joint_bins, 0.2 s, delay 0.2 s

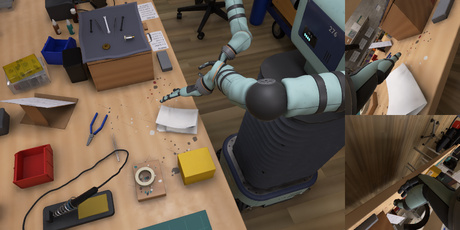R joints 30 74 -87 134 -28 -69 29, 350 -252 778, 89 -34 -31, 21 90 -37, 15, tips 12 26 105, 18 54 105, 3 53 106. L joints 97 13 -108 91 58 -73 121, 471 -90 793, 11 9 -99, -92 38 -7, 25, tips 48 -86 63, 22 -119 83, 4 -129 85. Torso joints 226. Camera 669 472 1602, -14 -55 -83, -96 27 -1

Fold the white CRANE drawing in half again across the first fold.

128 128 128 128 128 128 128 49 128 128 128 128 128 128 128 128 128 114 128 119 131 87 116 158 76 127 128 128 128 128 128 128 128 128 128
